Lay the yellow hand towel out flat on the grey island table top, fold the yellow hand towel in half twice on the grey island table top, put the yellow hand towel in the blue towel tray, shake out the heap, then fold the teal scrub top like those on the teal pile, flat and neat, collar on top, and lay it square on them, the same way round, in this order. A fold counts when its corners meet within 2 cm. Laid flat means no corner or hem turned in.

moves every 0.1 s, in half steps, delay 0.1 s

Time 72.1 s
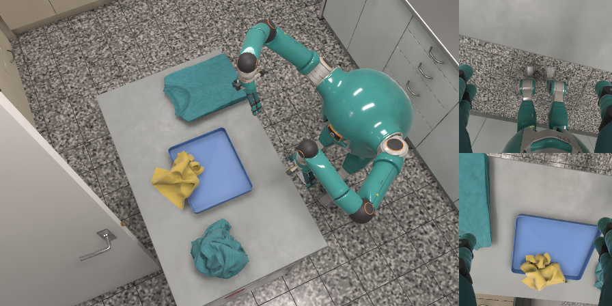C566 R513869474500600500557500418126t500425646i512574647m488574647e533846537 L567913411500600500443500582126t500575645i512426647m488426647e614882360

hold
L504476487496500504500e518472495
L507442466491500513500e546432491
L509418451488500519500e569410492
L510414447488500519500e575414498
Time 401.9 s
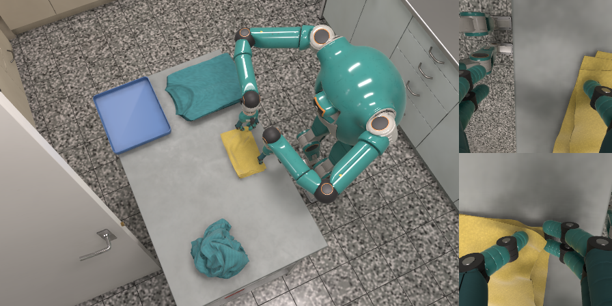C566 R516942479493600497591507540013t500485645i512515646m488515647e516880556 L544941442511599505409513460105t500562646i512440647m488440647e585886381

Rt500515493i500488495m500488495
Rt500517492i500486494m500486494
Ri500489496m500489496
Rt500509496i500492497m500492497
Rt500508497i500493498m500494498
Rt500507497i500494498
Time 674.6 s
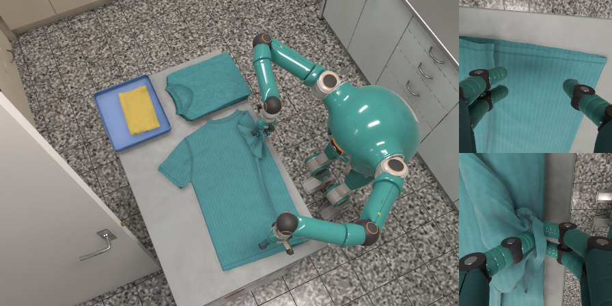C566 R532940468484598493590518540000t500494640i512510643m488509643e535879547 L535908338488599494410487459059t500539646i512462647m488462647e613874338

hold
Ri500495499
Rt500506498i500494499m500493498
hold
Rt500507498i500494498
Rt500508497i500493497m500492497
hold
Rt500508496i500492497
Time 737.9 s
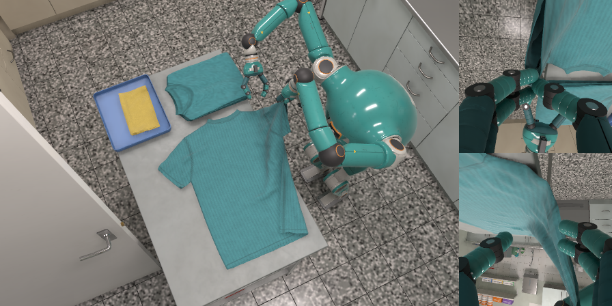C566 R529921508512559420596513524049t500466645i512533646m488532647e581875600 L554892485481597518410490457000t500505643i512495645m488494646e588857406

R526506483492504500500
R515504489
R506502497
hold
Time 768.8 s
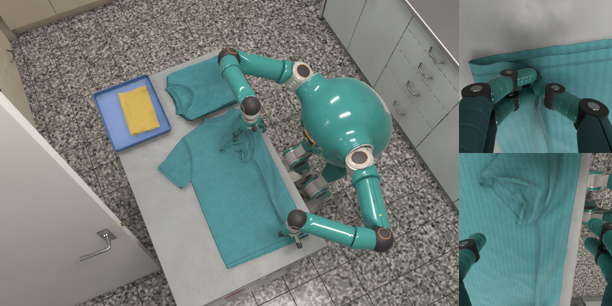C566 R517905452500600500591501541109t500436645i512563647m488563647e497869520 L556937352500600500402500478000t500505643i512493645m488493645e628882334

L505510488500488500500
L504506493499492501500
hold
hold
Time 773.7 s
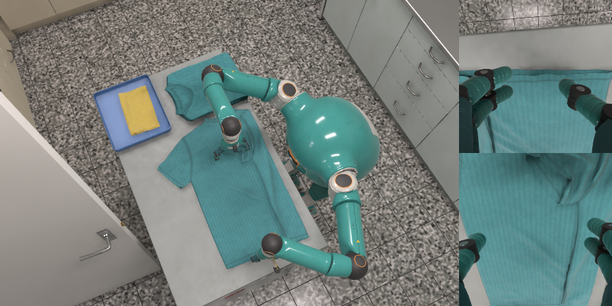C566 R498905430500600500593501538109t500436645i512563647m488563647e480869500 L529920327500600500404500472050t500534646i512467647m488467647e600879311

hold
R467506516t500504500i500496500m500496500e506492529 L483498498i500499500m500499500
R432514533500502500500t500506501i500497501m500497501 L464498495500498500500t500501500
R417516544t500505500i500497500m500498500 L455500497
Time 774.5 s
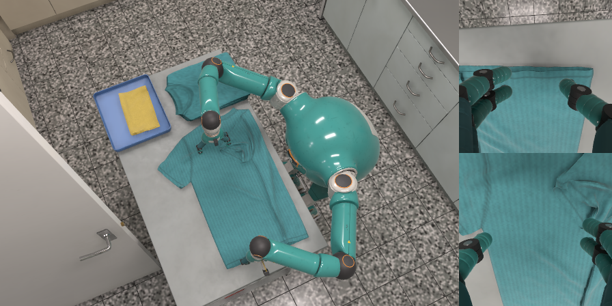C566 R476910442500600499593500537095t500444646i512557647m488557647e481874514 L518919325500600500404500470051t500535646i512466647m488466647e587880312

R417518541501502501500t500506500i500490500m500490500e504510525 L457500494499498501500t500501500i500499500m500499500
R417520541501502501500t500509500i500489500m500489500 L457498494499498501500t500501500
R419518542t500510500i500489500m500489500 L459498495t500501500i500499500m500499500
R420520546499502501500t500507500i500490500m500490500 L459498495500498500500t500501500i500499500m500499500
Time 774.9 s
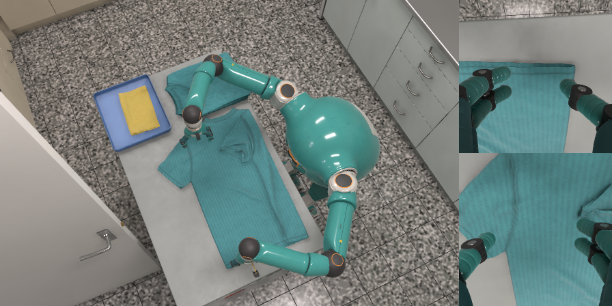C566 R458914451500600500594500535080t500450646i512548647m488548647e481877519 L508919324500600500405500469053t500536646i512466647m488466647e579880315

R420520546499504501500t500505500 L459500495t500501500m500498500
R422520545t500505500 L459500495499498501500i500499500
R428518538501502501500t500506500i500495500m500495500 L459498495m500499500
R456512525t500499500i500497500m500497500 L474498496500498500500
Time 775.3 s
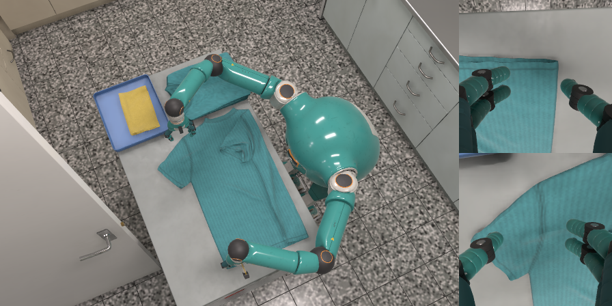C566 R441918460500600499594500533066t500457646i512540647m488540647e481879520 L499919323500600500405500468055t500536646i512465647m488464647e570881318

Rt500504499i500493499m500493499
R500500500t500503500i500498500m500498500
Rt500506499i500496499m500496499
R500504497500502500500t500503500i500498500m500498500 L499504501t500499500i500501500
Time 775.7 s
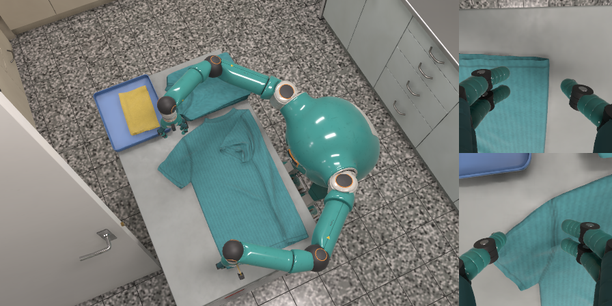C566 R437919462500600500594500533057t500461645i512535647m488535647e481880520 L497918323500600500406500467055t500537646i512465647m488464647e569881319

R495516487500514500500t500503500i500497500m500497500 L495518506500498500500t500495499i500504499m500504499
R489532476500526500500t500508499i500493499m500493499 L492534509t500496500i500504500m500504500
R487540469500530500500t500505500i500497500m500497500 L489542509500496500500t500496500i500504500m500505500e497508500
R487540469500530500500i500497500m500497500e490510475 L486544509t500497500m500502500
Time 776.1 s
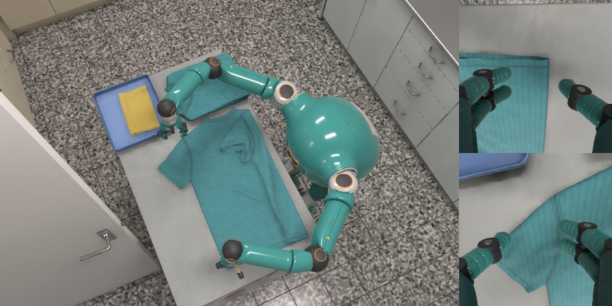C566 R435924459500600500598500521046t500467645i512530646m488530646e479882516 L496923324500600500406500466048t500533645i512468646m488467646e568883319

R486540471501532501500t500508499i500494499m500494499 L486542512499496501500t500491498i500507499m500506499
R487538472501532501500t500504500i500496500m500496500 L488544513t500495500i500505500m500505500
R489544471500532500500t500504501i500497501m500497501 L489544512500496500500t500496500i500505500
R489542471499530501500t500502500i500498500m500498500 L491542510i500503500m500504500
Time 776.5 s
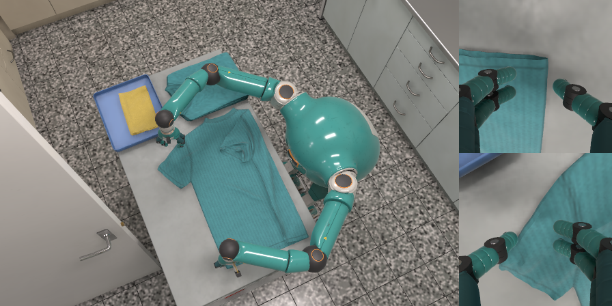C566 R433932453500600501600500497036t500473645i512526646m488526646e477885510 L493933326500600500407500463036t500526645i512473646m488472646e567886319

R494536483499518501500t500501500i500499500m500499500 L495534506t500498500m500502500
R497528494 L499528501t500492498i500506499m500506499
R499522501 L500524500t500499500i500501500m500501500
R500522500 L501522499t500494499i500506499m500506499
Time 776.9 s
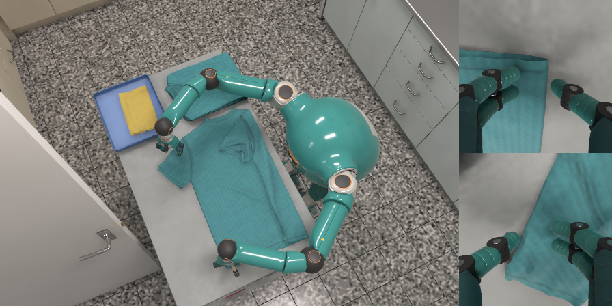C566 R431940450499600500599501486034t500474645i512525646m488525646e476888509 L492940327500600500407500462028t500522644i512477646m488476646e566889318

R500514500 L501514499t500504502i500498501m500499501
Lt500503501
R500500500 L500500500
hold
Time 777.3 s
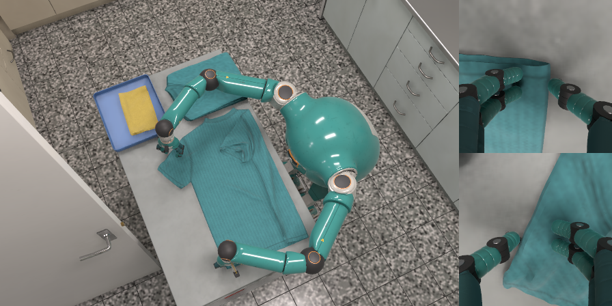C566 R431942449499600500599501486034t500474645i512525646m488525646e476888509 L493942327500600500407500463029t500523645i512477646m488477647e567890318

hold
hold
hold
R503500500
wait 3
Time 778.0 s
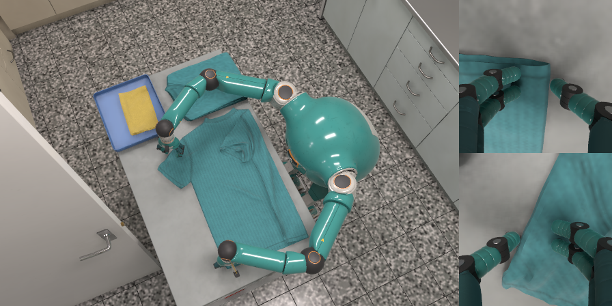C566 R432942449499600500599501487034t500474645i512525646m488525646e476889509 L493942327500600500407500463031t500525645i512476647m488476647e567890318

L500502500
R500504500 L500504500
R500506500 L500506500
R500506500 L500506500
R500504500 L500504500
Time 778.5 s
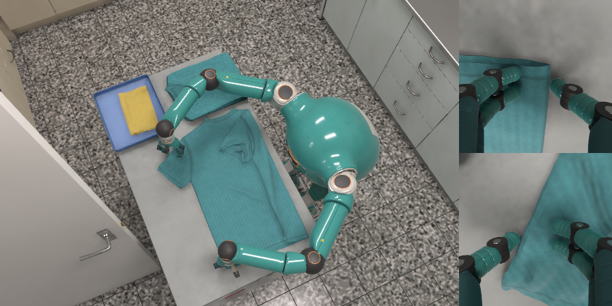C566 R432943450499600500599501487034t500474645i512525646m488525646e476889510 L493943327500600500407500462031t500525645i512476647m488476647e567891318

hold
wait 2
Rt500501500 L500504500t500498499i500502499m500502499
Rt500506498i500495499m500495499 Lt500493498i500506498m500506498
Rt500501500i500499500m500499500 L500504500t500497499i500502499m500503499
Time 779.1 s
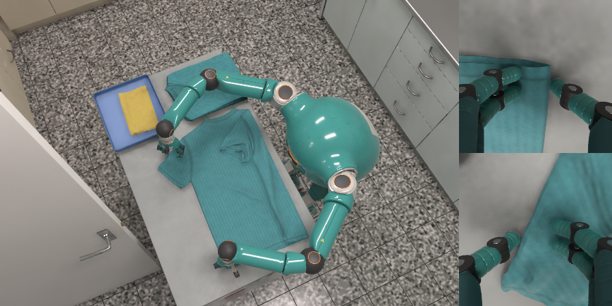C566 R432943450499600500599501487031t500476645i512524646m488524646e476889510 L493944327500600500407500462027t500523644i512478646m488478646e567891318

R500502500t500507498i500494499m500494499 L499504499t500493498i500506499m500506499
R500504500t500500501i500499500m500499500 L499504499t500488496i500510498m500510498
R499506501t500507499i500495499m500495499 Lt500488496
R500506500t500496502i500502501m500502501 L500504500t500493499i500506499
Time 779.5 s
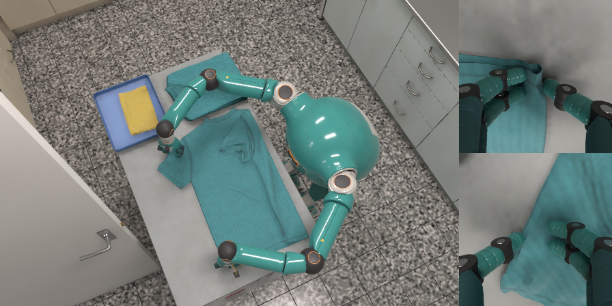C566 R432944450499600500599501487024t500480644i512521645m488521645e476889510 L493944327500600500407500462007t500511641i512487644m488487644e567891318

R500506500 L500504500t500500501m500502500
R499508499i500504502m500504502 L500504500t500503502i500499501m500500501
Ri500504502m500504502 Lt500504503i500498502m500499502
R500508500i500504502m500505502 L499506499t500504502i500497502m500498502
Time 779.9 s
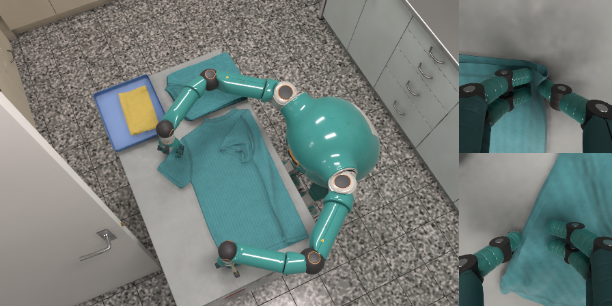C566 R431944450499600500599501487027t500476646i512521646m488521646e476889510 L493944327500600500407500463005t500511642i512489644m488489644e567891318

R500508500i500505502 Lt500503502m500497502
R500506500t500503499i500500501m500500501 Lt500502501i500497502
Rt500508498i500496499m500495499 Lt500503501i500495502m500495502
Rt500504499i500498500m500498500 L500506500t500505501i500494502m500493502
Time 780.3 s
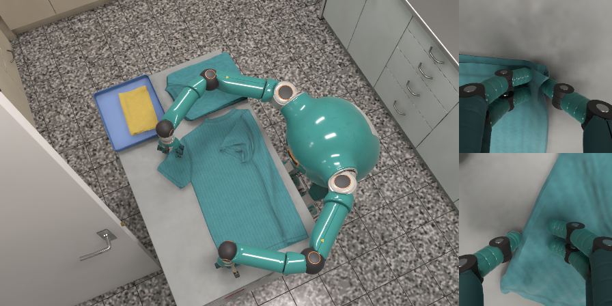C566 R431944450499600500599501487026t500477645i512521646m488521646e476889510 L493944327500600500407500463010t500515644i512488644m488488645e567891318

Rt500508497i500494498m500494498 Li500493502
Rt500499501i500500501m500500501 L500506500i500492502m500492502
Rt500502500i500498500m500498500 Li500492502m500492502
R500506500t500505499i500496499m500496499 Lt500497499i500498501m500499501
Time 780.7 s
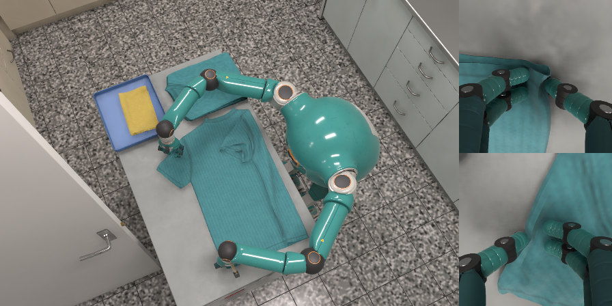C566 R432944450499600500599501487017t500482644i512517645m488517645e476889510 L492944327500600500407500462018t500519645i512484645m488485645e567891318

Rt500513495i500490497m500490497 Lt500492497i500504499m500505499
Rt500513495i500490497m500490497 L500506500t500486495i500510498m500510498
Lt500500501i500499501m500499501
R497504500t500502500i500498500m500497500 Lt500497500i500501500m500502500
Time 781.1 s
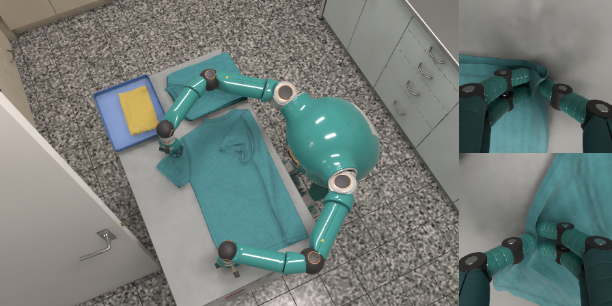C566 R432945450499600500599501487000t500494640i512508643m488508643e476890510 L493944327500600500407500463004t500510642i512489644m488489644e567891318

Rt500497503i500501502m500501502 L500504500t500495499i500503500m500504500
R499506499t500496503i500502502m500502502 L500506500t500496499i500502500m500502500
Rt500496503m500503502 Lt500499500i500500501
Rt500497502i500503502 Lt500501501m500499501
Rt500497502m500503502 Lt500502501i500498501
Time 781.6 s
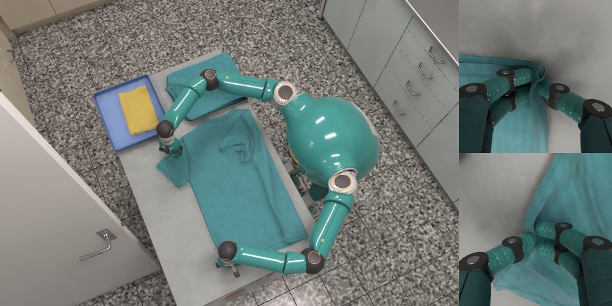C566 R432944450499600500599501487001t500491643i512509644m488509644e476890510 L493944327500600500407500463004t500511644i512490644m488490645e567891318

R500506500t500497502i500503502m500503502 Lm500498501
Rt500496502i500504502m500504502 Lt500502501i500498502
Rt500495502i500505502m500505502 Lt500503501i500497502m500496502
Rt500495502 L500508500t500504501
R500508500501500499500t500494502i500505502m500505502 Lt500503501i500496502m500496502
Ri500505502m500506502 Li500495502m500495502
Rt500494502i500506503 Lm500494502
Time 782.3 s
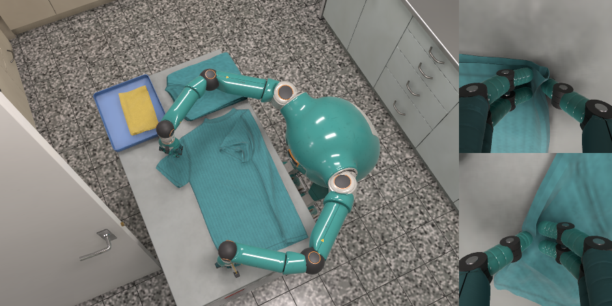C566 R432944450499600500599501486006t500487645i512511645m488511645e476889510 L493944327500600500407500462008t500515645i512489645m488489645e567891318

Rt500497501i500504502m500504502 Li500496502m500496502
R500508500t500505498i500498499m500497499 L500506500t500494498i500502500m500502500
R500506500t500512495i500493497m500492497 Lt500487495i500507498m500507498
Rt500516493i500490496m500489496 L500504500t500484492i500510496m500510496
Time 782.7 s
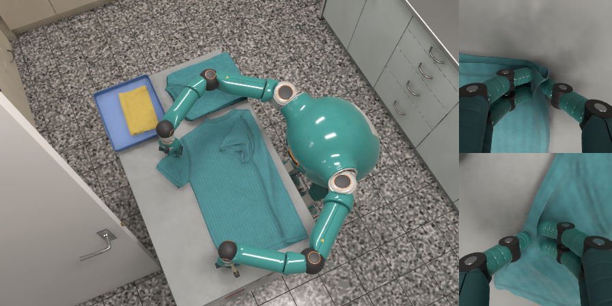C566 R432944450499600500599501487005t500489644i512511645m488511645e476889510 L493944327500600500407500463005t500512644i512490645m488490645e567891318

Lt500487494i500509497m500510497
Ri500492498m500493498 Li500509497m500509497
hold
Rt500509496 L499504499
Ri500492497m500493497 Lt500488494m500509496
Rt500510495
Ri500491497
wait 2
R507492504500496500500m500493497 L504494501
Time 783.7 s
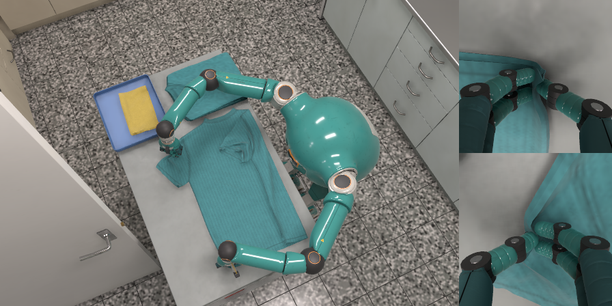C566 R432944450500600500599500487000t500494642i512507645m488506644e476890509 L493944327500600500407500462000t500509643i512492645m488492645e567891318

R520476510500490500500 L511482502
R529462513500488500500m500493497 L519474503
R533456517500486500500t500511495 L521472503500498500500
R535460515500486500500 L520476505i500509496
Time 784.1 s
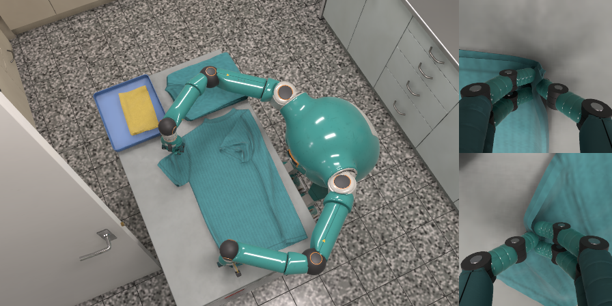C566 R436939452499600501600501493000t500495642i512507645m488505644e478886515 L495940328500600500407500462000t500509643i512492645m488492645e570889317

R533468514500486500500i500491496m500493497 L520482507499500501500
R532472513500484500500i500490496 L520488510499500504500
R532472513499484501500 L522488509499500504500
R533470514499486501500 L522488509499500504500
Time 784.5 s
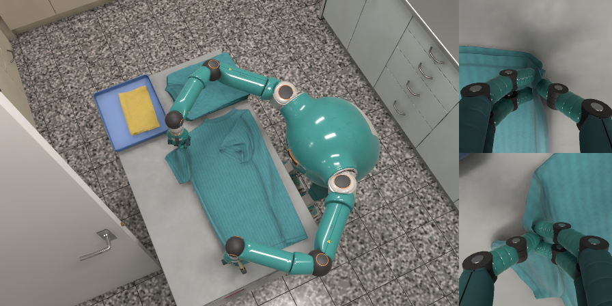C566 R443932455499600500600501503000t500495642i512508645m488505644e480884519 L499937329498600499408498462000t500509643i512492645m488492645e573888315

R535470512500486500500m500492497 L520486507499500504500
R535470512500484500500 L520486507499500504500
R533472514501484501500t500510495 L520488507
R533472514501486501500 L522488509499500504500
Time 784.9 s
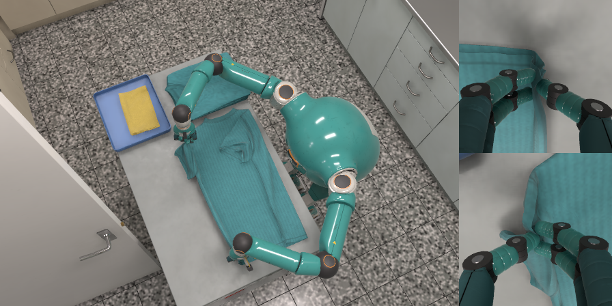C566 R451925458497600499599503516000t500496642i512508646m488504644e483881526 L504934331494600497408494462000t500509643i512492645m488492645e579886313

R535472512499486501500i500489495 L520488507
R526480510499490501500 L514492505499500501500
L506496503
R500498500
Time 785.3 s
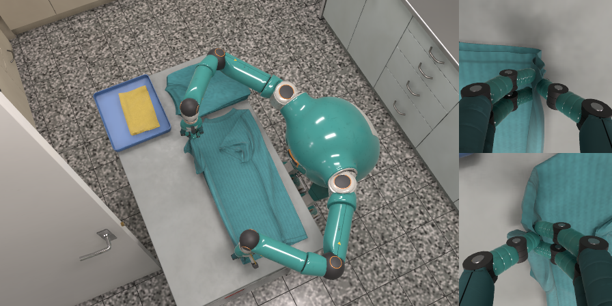C566 R457920460496600499597504524000t500496642i512508646m488504644e485879529 L508932333492600496408492462000t500509643i512492645m488492645e583885312

hold
hold
Rt500510495
hold
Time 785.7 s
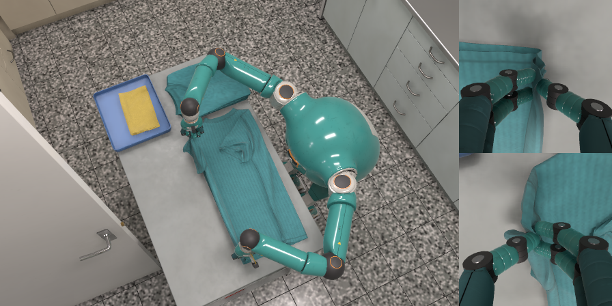C566 R457920460496600499597504524000t500496642i512508646m488504644e485879529 L508932333493600496408492462000t500509643i512492645m488492645e582885312

hold
hold
Rt500510495
hold
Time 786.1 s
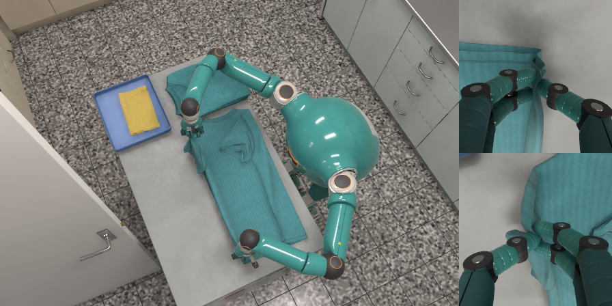C566 R457920460496600499597504524000t500496642i512508646m488504644e485879529 L508932333493600496408492462000t500509643i512492645m488492645e582885312

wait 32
R516506506500494500500 L510504501499500504500
R532514513499488501500 L519506503498500509500
R539516514499486504500 L524506506498500509500
R537514512499486504500 L523508507496500507500
